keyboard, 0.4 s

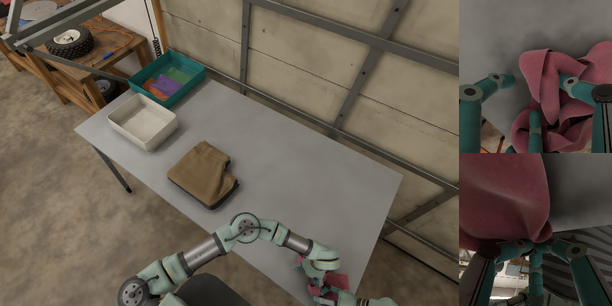R 319 1102 91, -74 62 25, -44 -17 -88, 2, tips 0 -11 145, 6 4 144, -7 4 144. L 308 1117 190, 0 100 0, 59 0 80, 62, tips 0 39 147, 33 -19 147, -34 -20 147. Base. Camera 1959, 0 83 56, 100 0 0

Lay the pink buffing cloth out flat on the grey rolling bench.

R> a2 r2 w3 z4 thumb 0 -1 0 index 2 1 1 middle -1 1 0 L> x1
